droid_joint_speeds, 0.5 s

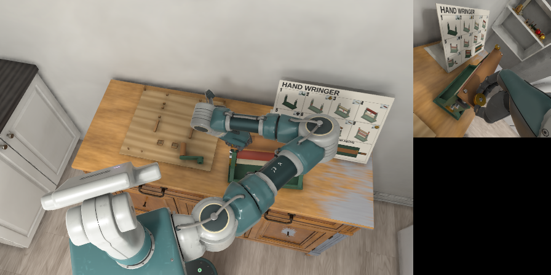R joints 89 71 -106 124 67 -111 159, 374 -349 258, 1 0 -100, -27 -96 0, 22, tips 13 27 124, 24 64 125, 6 65 125, -10 43 55, -22 42 51. Torso joints 885. Base. Camera -107 -113 1256, 47 -13 -88, -30 -95 -2

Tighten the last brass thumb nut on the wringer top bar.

[0.01, 0.28, -0.07, 0.32, -0.59, 0.32, -0.91, 0.69, -0.004, -0.023, 0.005, 0.001, 0.017, 0.003, 0.000, 0.017, 0.003, 0.000, 0.000, 0.000, 0.000, 0.000, 0.000, 0.000, 0.000, 0.000, 0.000]
